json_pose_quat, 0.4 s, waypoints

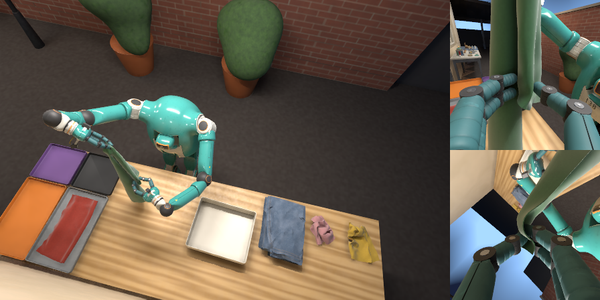R 434 -99 1487, 1 82 -57, -66 -42 -62, 0, tips 0 -4 145, 12 1 147, -12 3 147. L 465 -21 1188, -47 -88 -3, -88 47 0, 21, tips 0 19 145, 12 -19 147, -12 -20 146. Base. Camera 854 498 2483, -48 -7 -87, -24 97 5
{"right": {"position": [0.434, -0.099, 1.487], "rotation": [0.434, -0.829, 0.316, 0.157], "gripper": 0.000, "thumb": [0.000, -0.004, 0.145], "index": [0.012, 0.001, 0.147], "middle": [-0.012, 0.003, 0.147]}, "left": {"position": [0.465, -0.021, 1.188], "rotation": [0.595, 0.370, -0.617, 0.359], "gripper": 0.021, "thumb": [0.000, 0.019, 0.145], "index": [0.012, -0.019, 0.147], "middle": [-0.012, -0.020, 0.146]}, "base": [0.000, 0.000, 0.000]}

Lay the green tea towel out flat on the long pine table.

{"right": {"thumb": [0.000, 0.022, 0.128], "index": [0.012, -0.021, 0.134], "middle": [-0.012, -0.017, 0.135]}, "left": {"gripper": 0.008, "thumb": [0.000, 0.012, 0.145], "index": [0.012, -0.010, 0.147], "middle": [-0.012, -0.014, 0.146]}}
